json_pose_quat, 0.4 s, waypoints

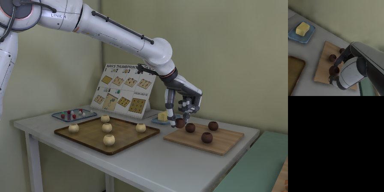R 696 -195 79, 0 0 -100, 95 -32 0, 20, tips 22 36 177, 22 94 178, 10 62 95, -14 58 84, -30 58 76. Base. Camera -85 -568 343, 81 56 -19, 57 -82 -1
{"arm": {"position": [0.696, -0.195, 0.079], "rotation": [0.001, 0.812, 0.584, 0.002], "gripper": 0.020, "thumb": [0.022, 0.036, 0.177], "index": [0.022, 0.094, 0.178], "middle": [0.010, 0.062, 0.095], "ring": [-0.014, 0.058, 0.084], "little": [-0.030, 0.058, 0.076]}, "base": [0.000, 0.000, 0.000]}

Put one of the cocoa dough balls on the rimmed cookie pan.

{"arm": {"position": [0.675, -0.099, 0.090], "rotation": [-0.001, 0.783, 0.622, 0.002], "gripper": 0.005, "thumb": [0.022, 0.047, 0.174], "index": [0.023, 0.083, 0.175], "middle": [0.010, 0.063, 0.090], "ring": [-0.014, 0.059, 0.081], "little": [-0.030, 0.059, 0.073]}}
